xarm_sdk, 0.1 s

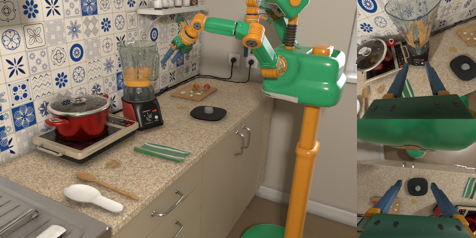R 227 23 341, 0 0 -100, 0 100 0, 80. L 446 380 341, 67 -15 -72, -28 -96 -6, 45. Camera -300 1556 640, 47 -80 -37, -86 -51 1
right.set_servo_cartesian([227.5, 22.9, 340.7, -179.8, 0.0, -180.0])
right.set_gripper_position(850)
left.set_servo_cartesian([445.9, 380.4, 341.2, -175.4, -43.4, -19.3])
left.set_gripper_position(483)

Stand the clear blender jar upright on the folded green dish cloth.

right.set_servo_cartesian([227.6, 23.1, 340.8, -179.9, -0.1, -180.0])
left.set_servo_cartesian([476.2, 372.7, 374.1, -178.1, -47.1, -16.8])
